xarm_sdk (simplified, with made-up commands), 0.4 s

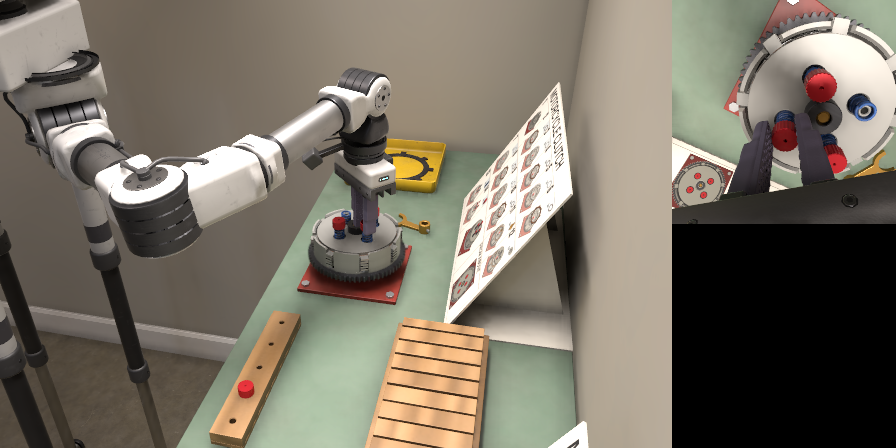R 694 81 117, 0 0 -100, -70 72 0, 20. Base. Camera 895 -813 685, -23 82 -53, 97 25 -3
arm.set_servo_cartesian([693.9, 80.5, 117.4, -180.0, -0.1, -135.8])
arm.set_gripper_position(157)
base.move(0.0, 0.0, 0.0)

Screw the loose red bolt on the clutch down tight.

arm.set_servo_cartesian([693.9, 81.4, 117.4, -180.0, 0.0, -160.9])
arm.set_gripper_position(0)
